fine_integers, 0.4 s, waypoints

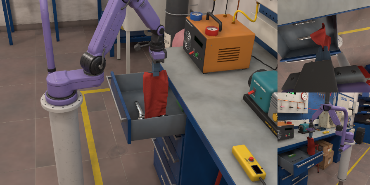R 438 172 308, 0 0 -100, 0 -100 0, 3. Camera 0 -1280 1136, 20 83 -53, 97 -23 1
43830,17233,30802,31395,56,-34,320

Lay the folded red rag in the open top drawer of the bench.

43830,17234,28802,31406,45,-7,0
